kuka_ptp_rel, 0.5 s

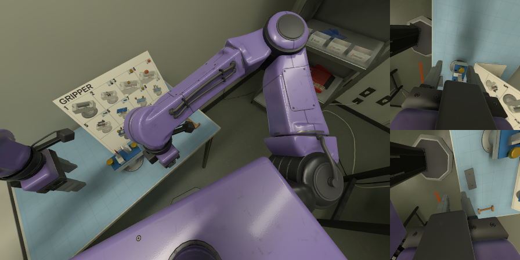R joints 115 24 82 130 -43 -93 24, 278 -10 188, 0 0 -100, 96 27 0, 30. L joints 101 80 95 139 61 123 -56, 338 255 215, 0 0 -100, 96 29 0, 60. Torso joints 730. Camera 110 -29 628, 45 -22 -86, -44 -90 0

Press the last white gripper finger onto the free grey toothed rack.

L: PTP_REL {A1 -0.04, A2 0.15, A3 -0.20, A4 0.19, A5 -0.02, A6 -0.28, A7 0.17}
